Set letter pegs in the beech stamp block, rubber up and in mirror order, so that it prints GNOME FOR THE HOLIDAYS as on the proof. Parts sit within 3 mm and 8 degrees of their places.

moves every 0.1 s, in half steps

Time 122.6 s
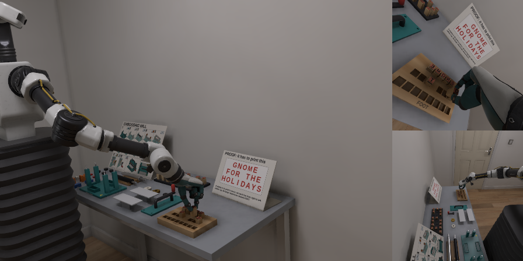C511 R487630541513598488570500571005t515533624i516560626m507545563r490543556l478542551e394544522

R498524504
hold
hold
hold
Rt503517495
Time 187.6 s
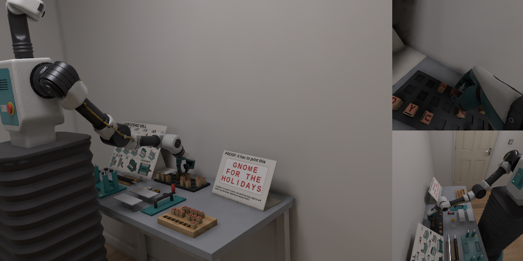C511 R473639672485598515570500572010t515529624i515565626m506544574r490540566l479539559e412566591

R498506500t500504500i501494500
hold
Rt500504500i501494500
Ri500496498
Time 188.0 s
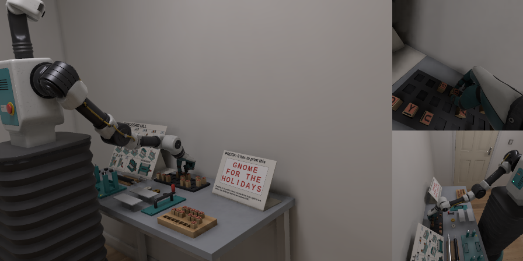C511 R473640672485598515570500572007t515531624i516561626m506544575r490540566l479539559e413566591

Rt501509497i501490496m500500497r500500498l500500499
Rt501516495i502485494r500500497l500500497
R496494500t502518494i503485494m500500497r500500497
R496484500i503484494m500500497r500500497l501500497
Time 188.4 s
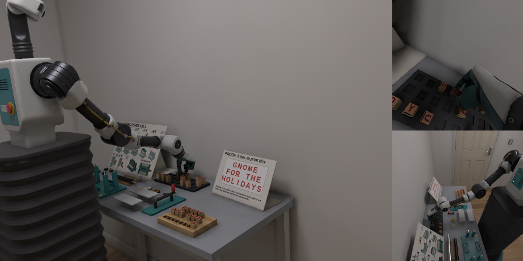C511 R473639672485598515570500571005t515532624i516559625m506544571r490540563l479539557e413566591

R496472500m500500497r500500497
R498456500m500500497r500500497l501501498
R498446496m500500497r500500497l500500498
R499446482500494500500
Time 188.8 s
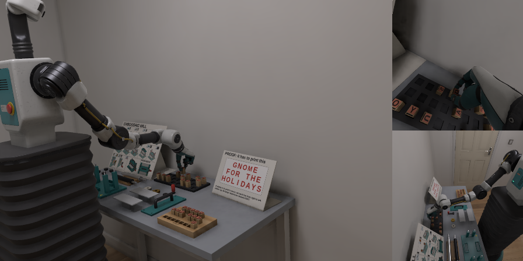C511 R473631671485598515570500572005t515532624i516559625m506545568r490540560l479539554e410568590

R499456460500484500500m500500497r500501497l500500498
R500464424500472500500
R501468394500460502500i502485495m500500497l500501499
R502474372500452502500
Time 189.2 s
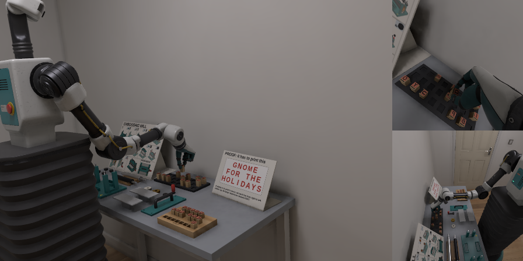C511 R473626659483598512558500582005t515532624i516559625m506545565r490541557l479540552e410576578

R500478366500448502500m500501498r499501499l500501499
R498484364500446502500
R498486364498446504500
R498490364498446504500i502484494r500502499l500501499
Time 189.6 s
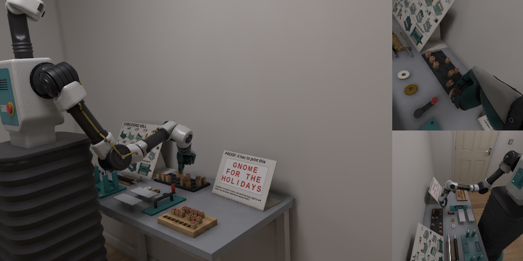C511 R473622629479598504522501598006t515532624i516560625m506546563r490542556l478541551e418581555

R498492364498448502500
R496494364500448502500
R496496364500450502500
R496498364500450502500
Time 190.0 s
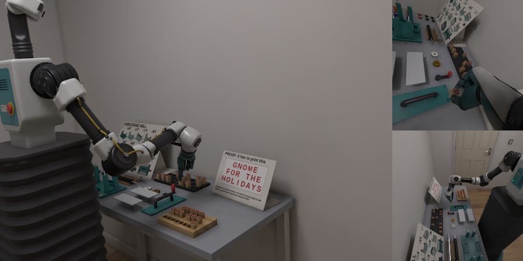C511 R473622603479598497488501599006t515532624i516560625m506546563r490543556l478542550e428577531

R494500364500452502500
R494500364500454502500
R494502364500454500500
R494504366500456500500
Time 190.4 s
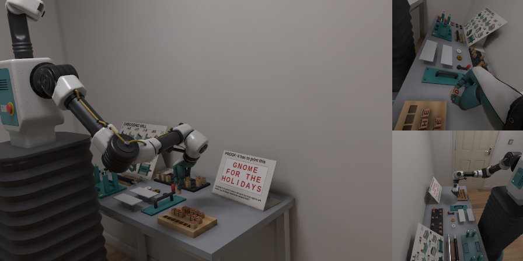C511 R472623576482598490457501590006t515532624i516560625m506546563r490543556l478542550e434566511

R492508364500456500500
R492510368500458502500
R494514378500460502500
R495518406500468500500
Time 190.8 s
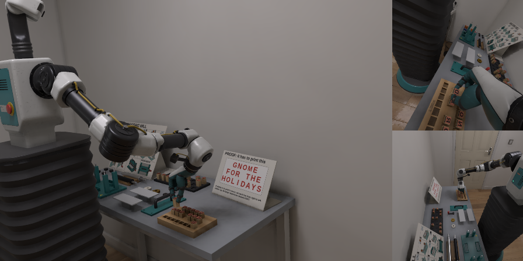C511 R471626551485598486434500575006t515532624i516560625m506546563r490543556l478542550e438553497

R496522436500478500500
R497522468
R496518490
R498510502
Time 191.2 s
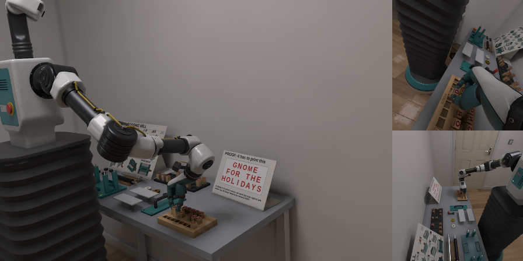C511 R470630545485598485429500570006t515532624i516560625m506546563r490543556l478542550e437553495

hold
hold
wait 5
R500498502
hold
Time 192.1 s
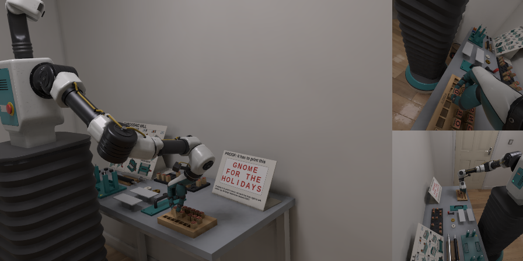C511 R471630545485598485429500571006t515532624i516560625m506546563r490543556l478542550e437554496

hold
R498496502
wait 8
R500504500
R502512498
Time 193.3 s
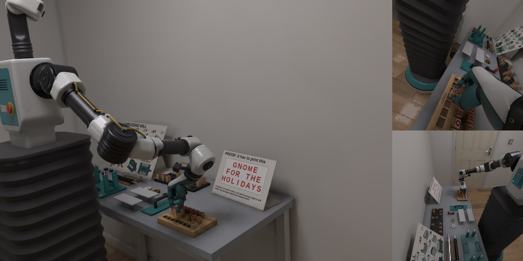C511 R471631545485598485429500571006t515532624i516560625m506546563r490543556l478542550e437554496

R502518498
R500518500
R498514502
R498508504
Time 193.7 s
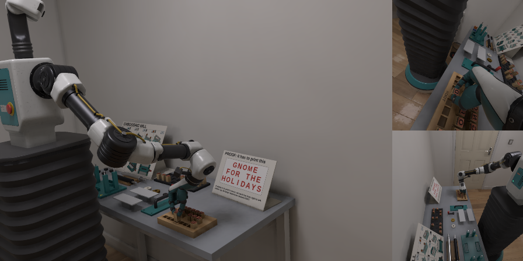C511 R471635544485598485429500571006t515532624i516560625m506546563r490543556l478542550e435558499

R498504504
R498504504
hold
R498500502
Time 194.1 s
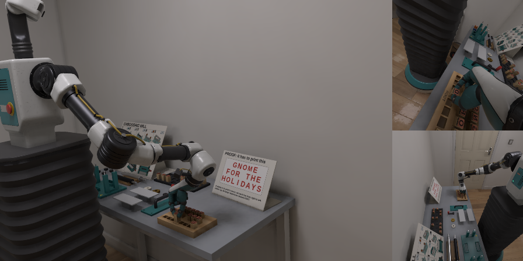C511 R471636545486598485429500571006t515532624i516560625m506546563r490543556l478542550e435559500

R498498502
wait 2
R500504500
R500510500
R498512500
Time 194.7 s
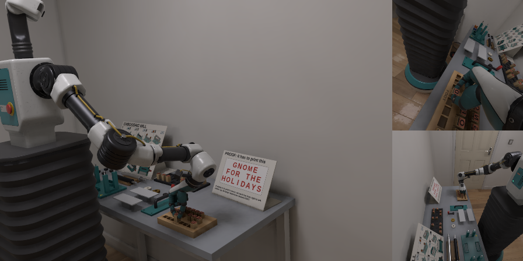C511 R471637545485598485429500571006t515532624i516560625m506546563r490543556l478542550e435560501

R498510500t502513496i502488496
Rt501504499i501496499
R500500502t500499500i500501500
Rt500497500i500503500
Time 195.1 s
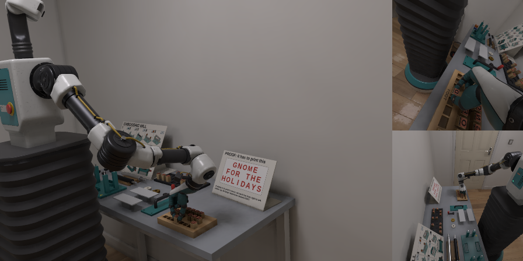C511 R471639545486598485429500571007t515531624i516561626m506546563r490543556l478542550e434561502

Rt499496500i499504500
Rt500496500
Rt500499500i499503500m500500502r500499502l500499501
Rt500499500i500502500m500498504r500498504l500499503
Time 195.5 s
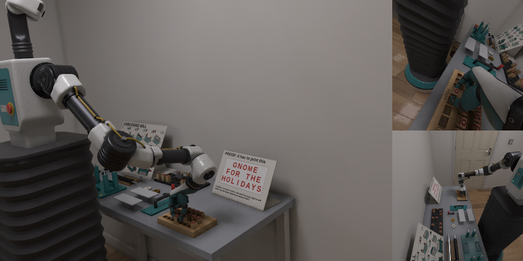C511 R471639545486598485429500571013t515527624i515565626m506546563r490543556l478542551e434561502

Rm500498507r500496505l501498506
R498488500i500501500m500500505r500499506l500500504
R498478500m500501504r500500504l500500502
R500468500m500501503r500501503l500500502
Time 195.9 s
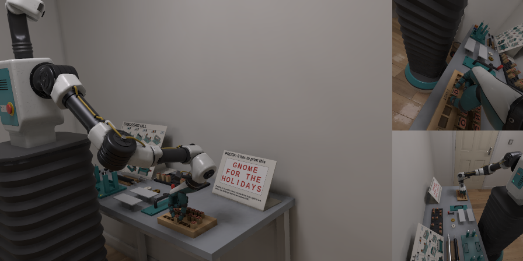C511 R471638545485598485429500571014t515527624i515567626m506544570r490541563l478540556e434560501

R500466504i500499499m500499504r500500503l501499504
R497468520502498498500t500504499i500494498l501499503
R499472542504498496500t500502500i500498500
R502474576508498494500t501505499i501496499
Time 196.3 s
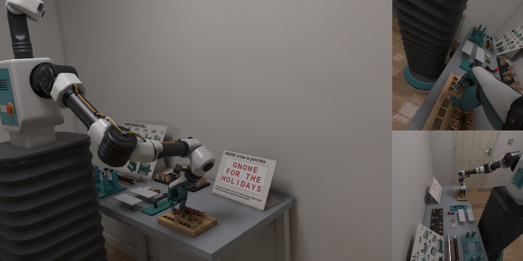C511 R471633547487598486429500570010t515529624i515564624m506543574r490541566l479539559e436557499

R503476606512498492500t501510498i502491498m500500497r500500497l500500498
R502478628514498490500t500498501i500502501m500500501r500499500l500500501
R502482634514498490500t500501500i500499500m500501500r500499500l501500500
R502486636514498488500t499495501i498505501m500500502r500500502l500500501
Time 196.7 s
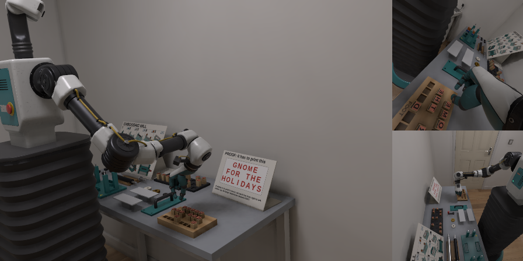C511 R472628571493600495428498569006t515532624i516562625m507543573r490540565l479539559e434566512

R502488636514498488500
R502492636514498486500i499503501
R500494636516500487500
R498498636516500485500
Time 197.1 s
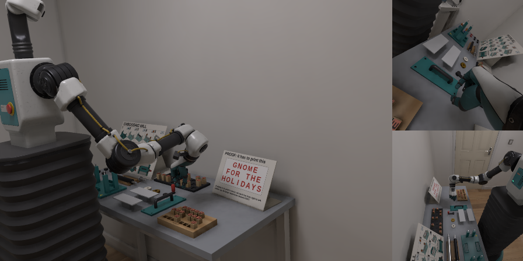C511 R473627598500600505427497568009t515530624i515564625m507543574r490540566l478539559e431575533

R496500634514502484500
R494500636514502484500
R494502636514502484500
R494504634514502484500
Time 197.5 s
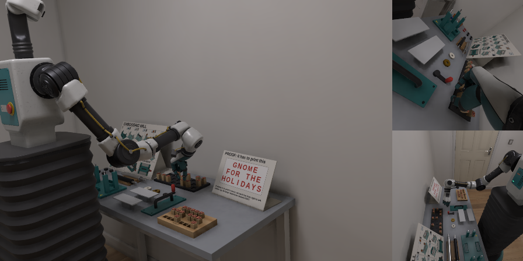C511 R473628624510598514427497568009t515530624i515564625m507543574r490540566l478539559e426577555

R494506634513502482500
R494508630513504482500
R492512622512504484500
R493516594508502488500
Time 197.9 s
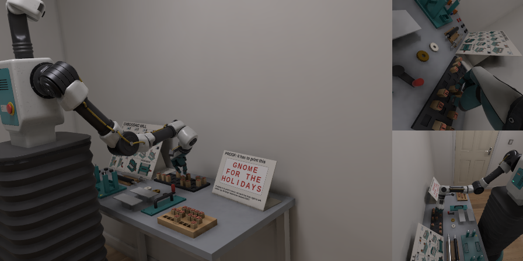C511 R473630648519596521428499569009t515530624i515564625m507543574r490540566l478539559e423571576

R496518562506502490500
R497518530
R498516508
hold
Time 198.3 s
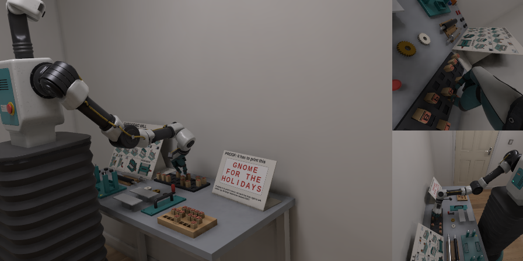C511 R472634659524594524429500570009t515530624i515564625m507543574r490540566l478539559e423567583

hold
R498498500
hold
hold
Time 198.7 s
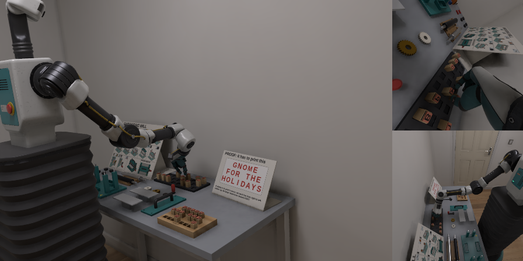C511 R472635659524594524429500570009t515530624i515564625m507543574r490540566l478539559e423567583

hold
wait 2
R496496498
hold
R496496498
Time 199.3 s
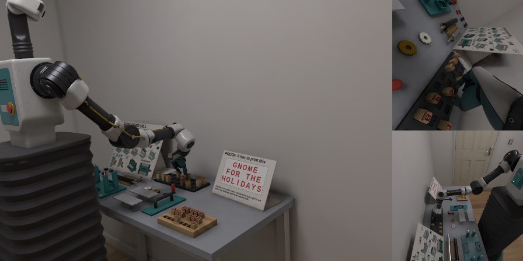C511 R472635659524594524429500570009t515530624i515564625m507543574r490540566l478539559e423567582

R496496498
hold
hold
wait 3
R498506504
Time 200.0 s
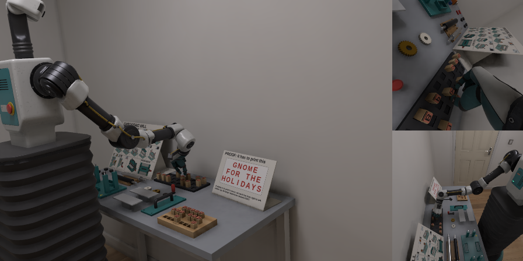C511 R472635659524594524429500570009t515530624i515564625m507543574r490540566l478539559e423567582

R496514506
R496520506
R496518502
R498512500
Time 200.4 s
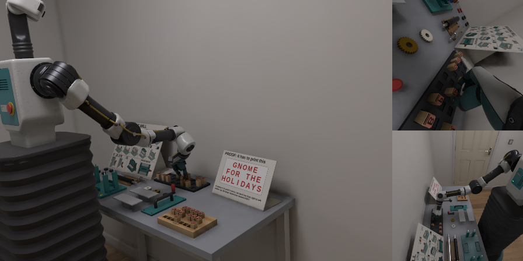C511 R472639660524594524429500570009t515530624i515564625m507543574r490540566l478539559e424565584

R496506500t500504500i501495500
R498500500
Ri500495500
Ri500496499
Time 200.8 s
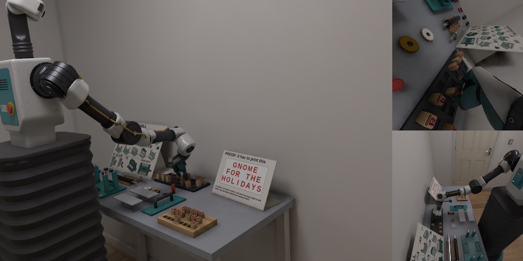C511 R472640660524594524429500570006t515531624i515561626m507543574r490540566l478539559e424564585

Rt501509498i501490497m500500498r500500498l501500498
Rt502515495i503485494m500500497r500500497
R498494500t502517494i503485494m500500497r500500497l501501497
R498484500t502518494i503484494m500500497r500500497
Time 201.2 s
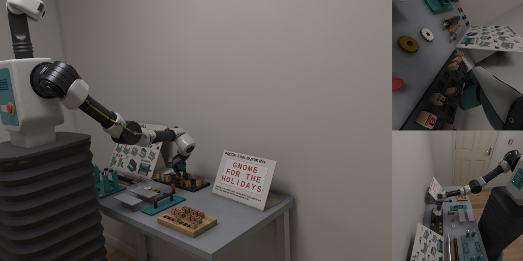C511 R472639660524594524429500570004t515533624i516560625m507543571r490540563l479540557e424564585

R496472500m500500497r500500497l501500498
R496456498i502483494m500500497r500500497l500500498
R496446496m500500497r500500497l500500498
R496448486500506500500
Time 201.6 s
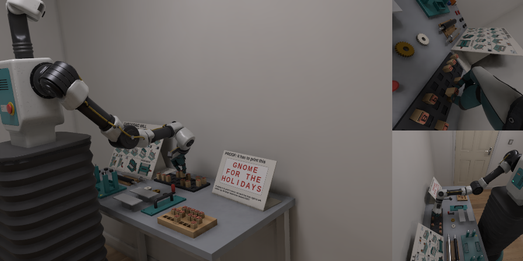C511 R472631660524594525429500570004t515532624i516560625m507544567r490540560l479540554e422567582

R497458470500514500500m500500497r500501497l500501498
R496470444500526500500
R494474422500534500500m500500497l500501498
R493476402498542500500m500501498r500501498
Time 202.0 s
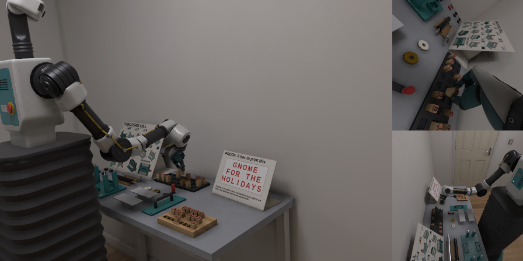C511 R472626648528594520443500582004t515532624i516560625m507544564r490541557l478541552e416577571

R494478386498552500500
R492480374500558500500
R492486368500560500500m500501499r499502499l500501499
R492488366500558498500
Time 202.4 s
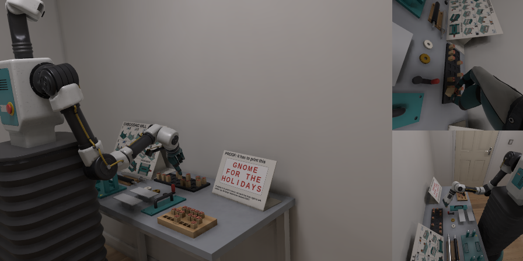C511 R471622623533594508477500597005t515532624i516560625m507545563r490543556l478542551e406586547

R494492366498558498500
R492494368498558500500
R492498366498558500500
R492500368498554500500
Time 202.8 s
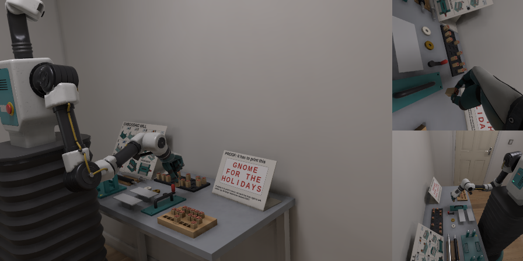C511 R469622596534594494516501599005t515532624i516560625m507545563r490543555l478542551e398586522

R492502368498552498500
R492504366500552498500
R492508368500552498500
R494512372500550500500
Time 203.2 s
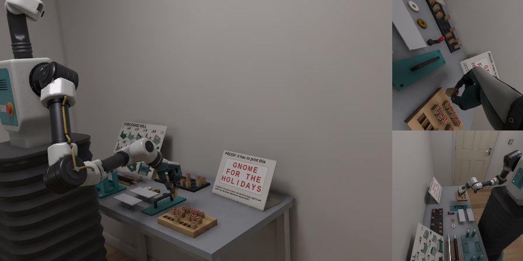C511 R468623569530594483548500588005t515532624i516560625m507545563r490543555l478542551e396575495

R494516378500548500500
R495520396500542500500
R494522424500532500500
R498528452500520498500
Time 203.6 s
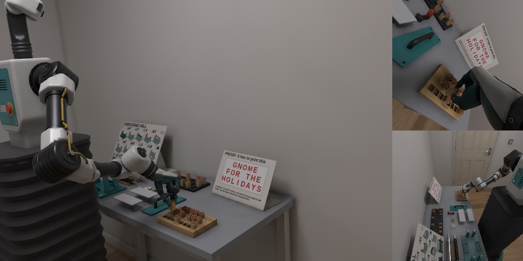C511 R467627550525594477569500573005t515532624i516560625m507545563r490543555l478542551e399560478

R499536480
R498534496498504500500
R498520504
hold
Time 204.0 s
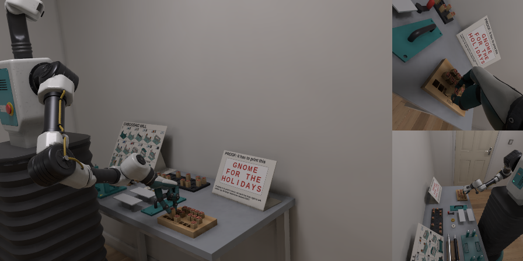C511 R467633548524594476571500571005t515532624i516560625m507545563r490543555l478542551e394563480

hold
hold
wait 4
R502498506
R504498506
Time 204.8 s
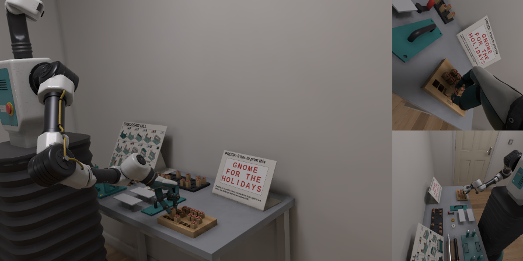C511 R467633548524594476570500571005t515532624i516560625m507545563r490543555l478542551e394563480

hold
hold
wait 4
R496504504
R494510504
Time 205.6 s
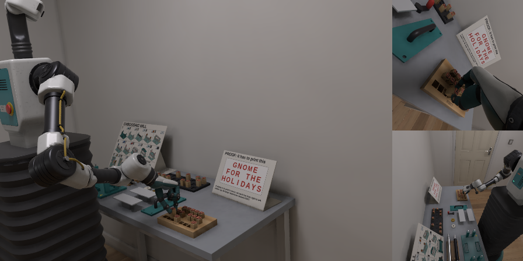C511 R467633549524594476570500571005t515532624i516560625m507545563r490543555l478542551e394564481

R498512504
R504508502
R506506502
R506506502
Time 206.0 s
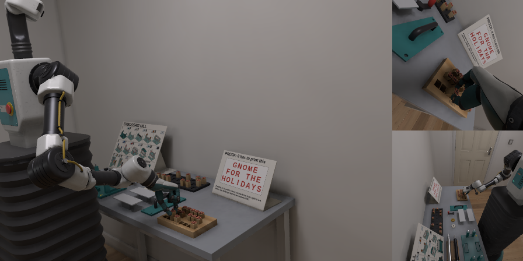C511 R467635549524594476570500571005t515532624i516560625m507545563r490543555l478542551e393565482

hold
hold
R500498502
hold
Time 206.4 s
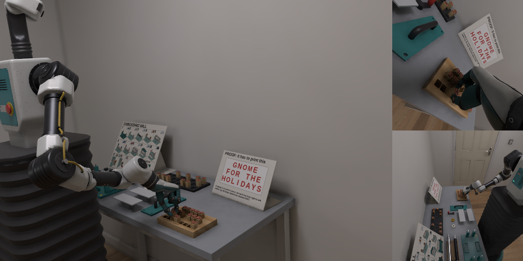C511 R468636549524594476571500571005t515532624i516560625m507545563r490543555l478542551e393566483

hold
R498506502
R498512502
R498514502
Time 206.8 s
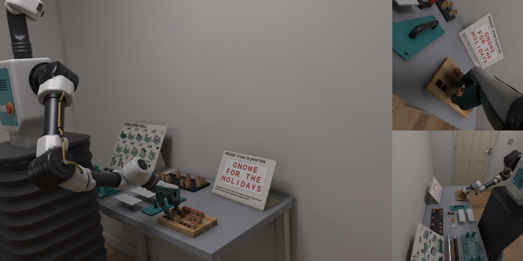C511 R467637548524594476571500571005t515532624i516560625m507545563r490543555l478542551e392566483

R498512502t501513496i502488496
Rt500505499i500496499
Rt500499500i500501500
Rt500497500i499503500
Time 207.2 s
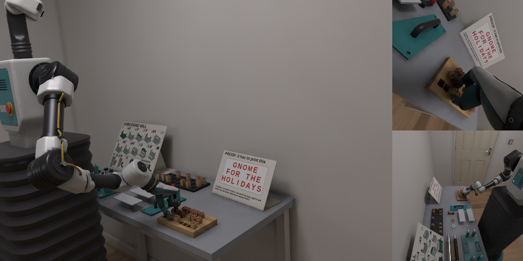C511 R467639548525594476570500571006t515532624i515560625m507545563r490543555l478542551e391567484

Rt501496500i500504500
Rt500497500
Ri500504500
Ri499504500
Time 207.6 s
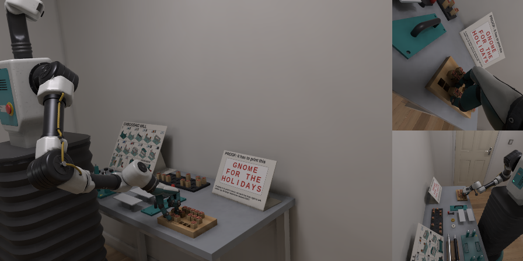C511 R467639548524594476571500571011t515528624i516563625m507545563r490543555l478542551e391567484

Ri499504500
Ri499505501
hold
R500490504
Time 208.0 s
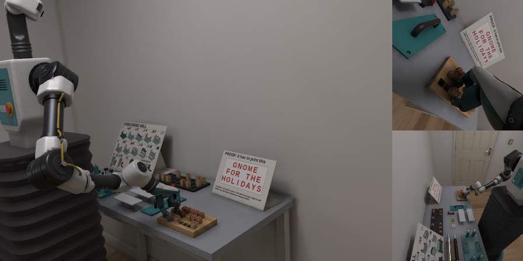C511 R467639548525594476571500571012t515527624i515564625m507545563r490543555l478542551e391567484

R500480504i499505501
R502470504
R500468504t500501500i501500500m499498512r500497511l501497509
R501468520502500502500t500505499i501493498m499498511r500497510l501497508
